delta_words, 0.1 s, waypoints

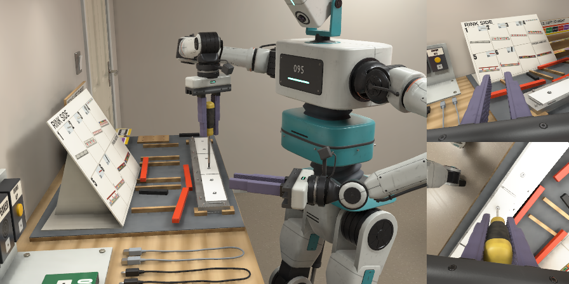R -17 376 1391, 0 100 0, -85 0 -53, 29. L 49 401 1045, -94 0 34, 34 0 94, 24. Base. Camera 531, 0 28 96, 100 1 0

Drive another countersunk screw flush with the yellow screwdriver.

R right 2 away 3 ccw 37 close 10 L right 0 tipaway 0 B500500500
